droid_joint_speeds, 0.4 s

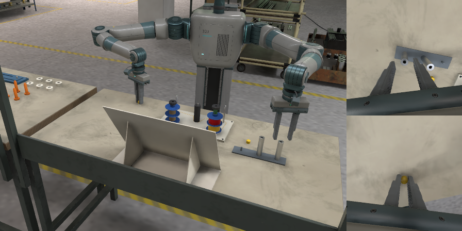R joints 71 75 -82 135 -101 86 -85, 405 -371 15, 0 0 -100, -57 -82 0, 17. L joints 92 32 -87 55 -91 94 -148, 777 331 119, 0 0 -100, 15 -99 0, 46. Torso joints 681. Base. Camera 1898 99 787, -86 -16 -48, -20 98 2

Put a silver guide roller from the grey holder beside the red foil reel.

[0.00, 0.00, 0.00, 0.00, 0.00, 0.00, 0.00, 0.92, -0.06, 0.00, -0.01, 0.01, -0.02, -0.06, 0.01, 0.64, 0.000, 0.000, 0.000, 0.000]
